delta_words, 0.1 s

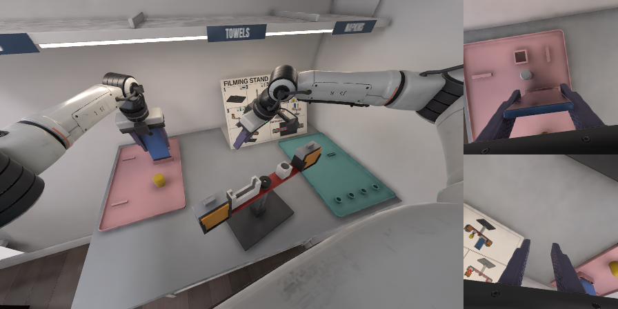R 35 370 434, -31 91 28, -68 -1 -74, 38. L -297 407 457, -8 97 23, 95 0 31, 71. Base. Head -25 45. Camera 1362, 0 71 71, 100 0 0

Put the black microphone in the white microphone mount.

R right 0 L up 2 close 10 B500500500
